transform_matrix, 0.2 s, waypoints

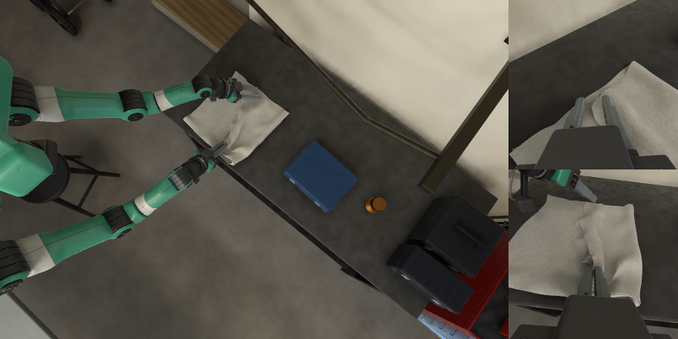R 481 164 43, 52 59 -62, 75 -66 0, 3. L 619 365 40, 76 14 -64, 18 -98 0, 28. Base. Camera 587 -144 1139, 0 19 -98, 100 -6 -1
right matrix: 0.408 0.753 0.517 0.481 0.466 -0.658 0.591 0.164 0.785 0.000 -0.620 0.043; gripper: 0.003
left matrix: 0.625 0.177 0.760 0.619 0.112 -0.984 0.137 0.365 0.772 0.000 -0.635 0.040; gripper: 0.028
base: 0.000 0.000 0.000

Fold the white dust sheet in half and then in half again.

right matrix: 0.408 0.752 0.517 0.481 0.466 -0.659 0.591 0.164 0.785 0.000 -0.620 0.043; gripper: 0.000
left matrix: 0.625 0.177 0.760 0.619 0.114 -0.984 0.135 0.362 0.772 0.003 -0.636 0.027; gripper: 0.020
